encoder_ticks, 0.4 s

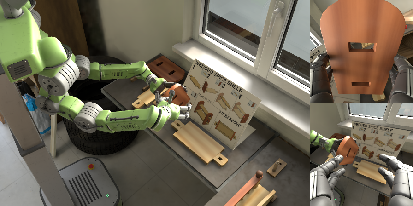R joints 53 -27 87 58 102 -128 71, 480 -388 1158, 69 44 -58, 53 -85 0, 83, tips 18 -50 147, 18 50 146, -18 50 146, -18 -50 146. L joints -25 17 19 50 97 -63 -8, 564 -253 1020, 19 -97 -17, -88 -9 -46, 126, tips 18 76 144, 18 -75 145, -18 -75 145, -18 76 144. Torso joints 809. Base. Camera -65 -1138 2201, 34 58 -74, 85 -53 -3
2653,1741,3034,2712,3211,592,2859,83,18,-50,147,18,50,146,-18,50,146,-18,-50,146,1759,2245,2268,2614,3155,1334,1952,126,18,76,144,18,-75,145,-18,-75,145,-18,76,144,809,0,0,2048

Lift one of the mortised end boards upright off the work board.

2652,1740,3034,2713,3211,593,2859,84,18,-50,147,18,49,146,-18,49,146,-18,-49,146,1596,2212,2279,2616,3144,1765,2045,120,18,47,151,18,-34,152,-18,-33,152,-18,29,151,810,0,0,2048
